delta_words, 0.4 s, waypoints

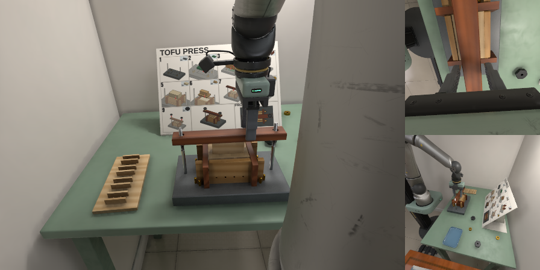R 88 247 446, 0 100 0, 0 0 100, 46. Base. Camera 1156, -3 50 87, 100 6 0

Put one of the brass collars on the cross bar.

R right 5 up 30 away 5
